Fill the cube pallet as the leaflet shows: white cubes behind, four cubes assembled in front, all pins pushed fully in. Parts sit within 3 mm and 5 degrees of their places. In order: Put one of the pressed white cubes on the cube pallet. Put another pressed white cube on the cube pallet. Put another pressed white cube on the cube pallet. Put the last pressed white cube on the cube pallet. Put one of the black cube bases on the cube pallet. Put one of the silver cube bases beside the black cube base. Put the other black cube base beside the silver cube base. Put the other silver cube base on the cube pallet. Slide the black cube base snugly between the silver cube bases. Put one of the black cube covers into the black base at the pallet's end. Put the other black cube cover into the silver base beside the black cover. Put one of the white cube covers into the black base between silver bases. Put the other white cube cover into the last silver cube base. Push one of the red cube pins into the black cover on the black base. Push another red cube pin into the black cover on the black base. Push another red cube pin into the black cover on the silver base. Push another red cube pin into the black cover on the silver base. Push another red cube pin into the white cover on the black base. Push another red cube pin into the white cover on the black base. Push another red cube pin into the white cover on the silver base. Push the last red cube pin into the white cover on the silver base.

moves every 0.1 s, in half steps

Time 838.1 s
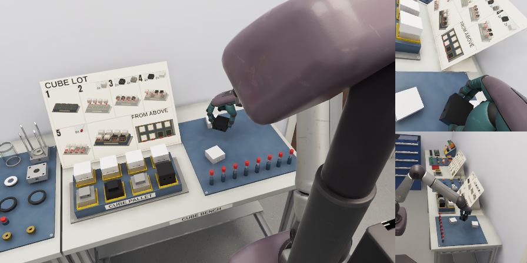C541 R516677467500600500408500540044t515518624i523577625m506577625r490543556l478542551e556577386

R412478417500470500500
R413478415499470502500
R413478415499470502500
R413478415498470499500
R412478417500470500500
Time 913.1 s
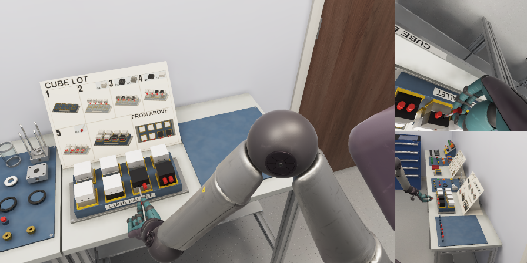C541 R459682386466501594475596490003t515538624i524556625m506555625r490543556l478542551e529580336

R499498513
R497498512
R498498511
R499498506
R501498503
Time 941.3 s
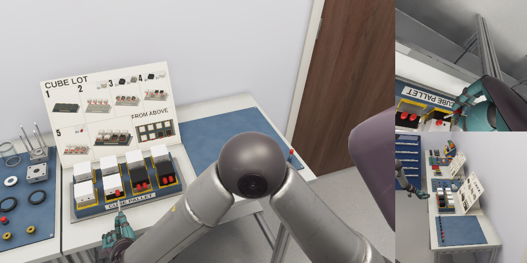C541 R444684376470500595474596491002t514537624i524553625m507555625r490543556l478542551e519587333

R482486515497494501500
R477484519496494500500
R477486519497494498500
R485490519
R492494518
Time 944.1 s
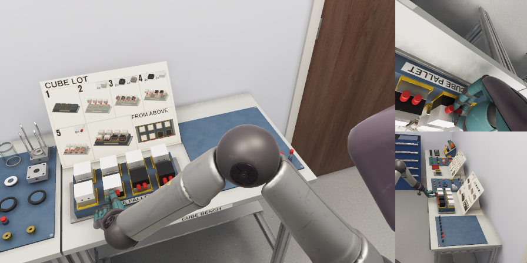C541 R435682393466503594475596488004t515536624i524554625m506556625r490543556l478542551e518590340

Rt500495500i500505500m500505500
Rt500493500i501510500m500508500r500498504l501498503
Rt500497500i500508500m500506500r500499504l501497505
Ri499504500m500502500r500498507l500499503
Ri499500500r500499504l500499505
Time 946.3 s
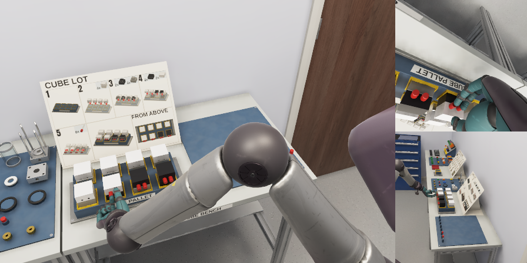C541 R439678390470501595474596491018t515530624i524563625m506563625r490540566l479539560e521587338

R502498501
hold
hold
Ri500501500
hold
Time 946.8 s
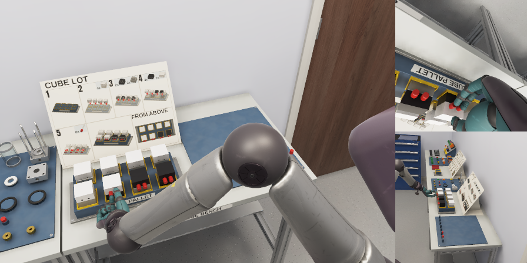C541 R439678390469500595473596491018t515530624i524563625m506563625r490540566l479539560e521587338

hold
hold
R504498498
R509498480
R518498462
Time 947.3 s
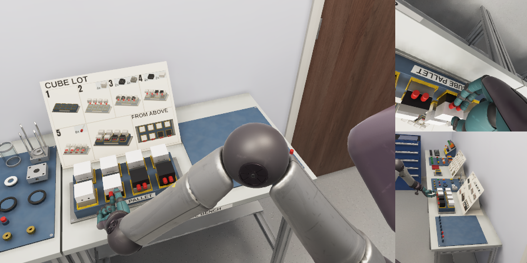C541 R440678390470500595473596492018t515530624i524563625m506563625r490540566l479539560e521587337

R534496462495502497500
R551496479489506496500
R578492508479514492500
R601490529471518490500t500499500m500501500
R618488543462524490500e587456534
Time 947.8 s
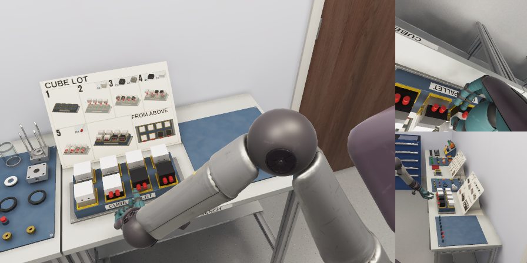C541 R456678388478515596477595480019t515530624i524563625m506563625r490540566l479539560e530580337

R629488549459528490500i500501500e593460535
R633488554457530491500
R636488556458532492500m500501500
R636486556456534496500
R636488556456534500500
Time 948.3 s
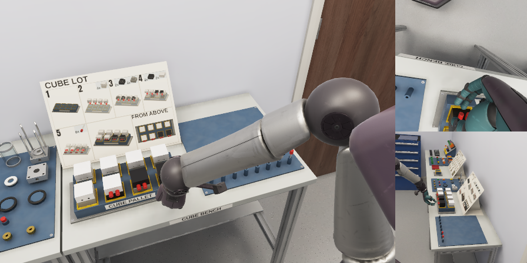C541 R484677399500543590476587458020t515529624i524564625m506565625r490540566l479539560e551572343

R636488560456534504500
R637488563455534506500t500499500i500501500
R636488565455536511500
R636488565453536514500m500501500
R637488567452534519500
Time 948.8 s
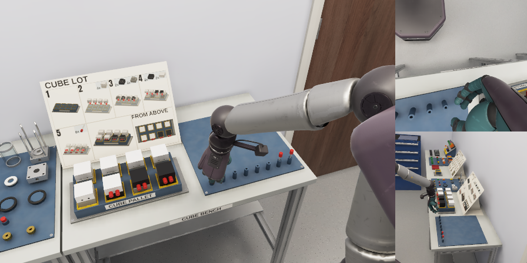C541 R515675412518572567457567439022t514529624i524565625m506565625r490540566l479539560e570570348

R637488567450532522500
R634490568451532525500
R632490567450530527500t501499500i500501500
R630492566450528527500
R627494564450526527500
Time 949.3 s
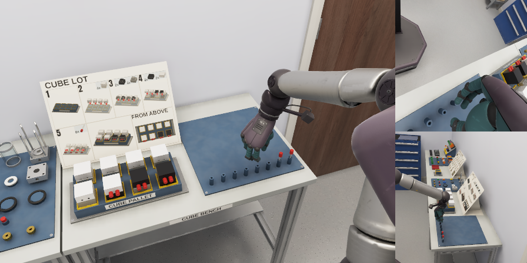C541 R545674426513595529432530433023t515528624i524566625m506566625r490540566l479539560e587577361

R615496557454522524500
R599500548460518521500
R571512534473512514500
R545524519484508507500
R519522507
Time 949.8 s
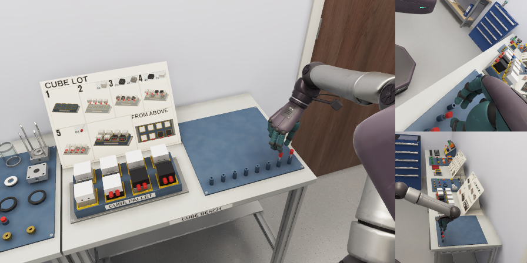C541 R565676436499600500421500439023t515528624i524566625m506566625r490540566l479539560e599590375

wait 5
R498498499
hold
hold
R499500497
hold
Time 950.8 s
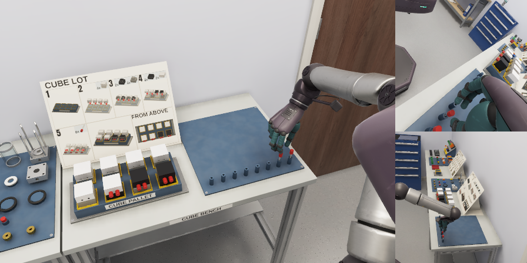C541 R565677436500600500421500439023t515528624i524566625m506566625r490540566l479539560e599592376

hold
hold
R498512499
R498528499497500501500
R499536497
R499534497
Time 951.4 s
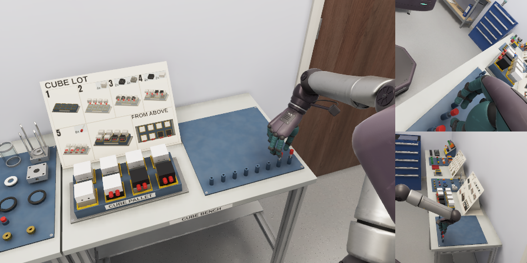C541 R565682436500600499421499439023t515528624i524566625m506566625r490540566l479539560e599594378

R499520497
hold
hold
Rt500504500i500495500m500495500
hold
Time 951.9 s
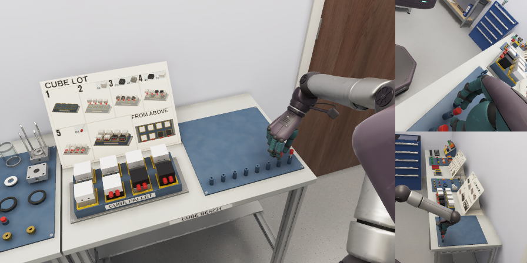C541 R565684436500600499421499439019t515529624i524564625m506563625r490540566l479539560e599595378

Rt500504500i500495500m500495500
Rt500503500i500495500m500495500
Rt500503500i500495500m500495500
Rt499503500i500495500m500495500
Rt499503500i500495500m500495500
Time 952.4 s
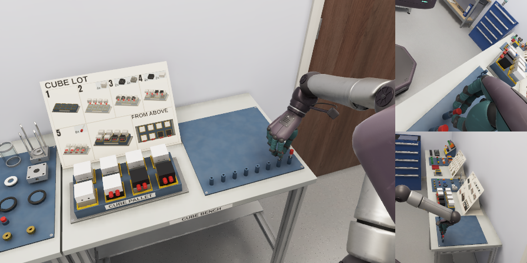C541 R565684436500600499421499439007t515534624i524556626m506556626r490540566l479539560e599594378

Rt500504500i500495500m500495500
Rt500501500i500499500m500499500
R501500498t501506498i499497498m500497498r500500499l500500499
Rt501512496i498495497m499495496r500500497l501500497
Rt501514495i498493497m499494496
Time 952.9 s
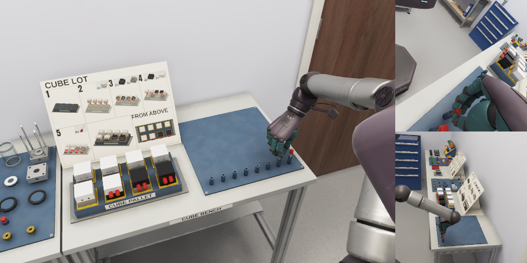C541 R565684436500600499421499439004t515536624i524555625m506554625r490540564l479539558e599595378

Rr500500497l501501497
Rt501511497i499494498m500495498r500500497l501501497
Rt501508497
Rr500500497l500500498
Ri499495498m500495498l500500498
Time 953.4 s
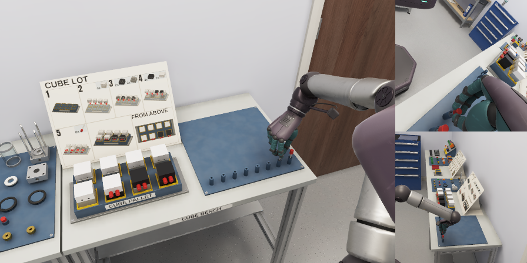C541 R565684436500600499421499439003t515536624i524554625m506553625r490540559l479540554e600595378

Rm500496498r500501497l500500498
R501494498
R501472498
R499446497t501509498r500501499l500501499
R494426494503500499500
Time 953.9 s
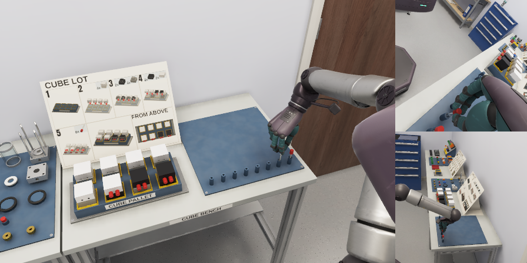C541 R565678436500600499421499439003t515535624i524554625m506554625r490541557l479540552e599593377

R485424489504498498500
R463446476511498493500t501510497r499501499l500501499
R435474460521498487500
R404496442534496481500
R383508427543494474500t501510497i498495498m499495498r500501500
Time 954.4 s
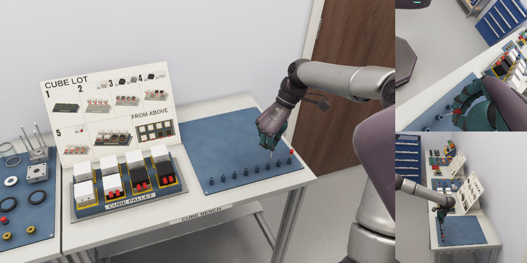C541 R552670429509598515423516439003t515536624i524554625m506554625r490542556l478542551e593581366

R369514419547490471500t501512496i498494498
R365516415549488471500t501513496i498493498m499494498
R364516416547486471500m500494497
R364516416546484473500i498492497
R364516419545480475500m500493497
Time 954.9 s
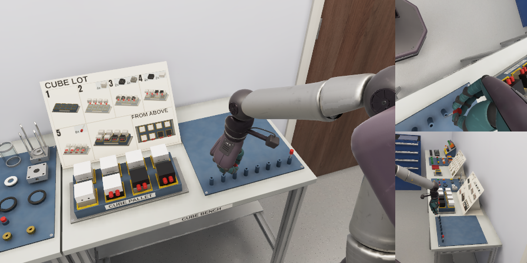C541 R521674412527582551437555445002t515536624i524554625m506553625r490543556l478542551e575570349

R366516420544478477500
R365518422540476479500
R365518422539474481500
R365518426540470484500
R365518429538466487500
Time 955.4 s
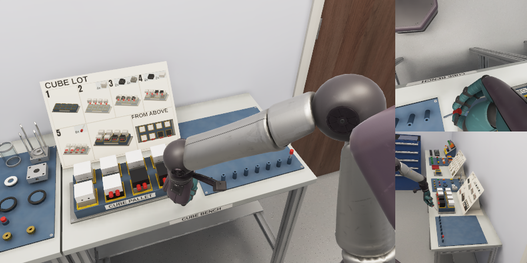C541 R490677396525557578459580456002t515536624i524554625m506553626r490543556l478542551e554572346

R366518432537464489500
R365518434536464493500
R366518436537462496500
R366518436537460500500
R368518440536458502500
